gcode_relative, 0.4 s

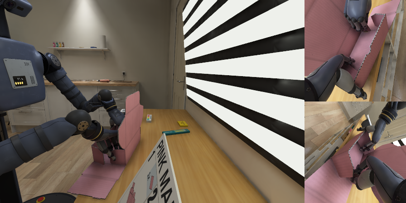R 512 -95 36, 42 -4 -91, 10 100 1, 0, tips 15 36 123, 21 48 125, 6 48 123, -13 46 121, -27 49 110. L 485 101 34, 3 17 -98, -77 63 8, 96, tips 16 12 123, 21 -103 125, 4 -106 126, -12 -109 121, -29 -106 100. Base. Camera 653 -605 376, 1 98 -22, 100 -1 2

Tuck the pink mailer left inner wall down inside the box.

T2 G91 G1 X0.0 Y5.6 Z0.8 A-1.1 B0.5 C-4.9 S96.0
T2 M100 (thumb) -0.9 0.6 -0.6
T2 M100 (ring) -0.7 1.1 0.4
T2 M100 (little) 1.2 2.5 2.2
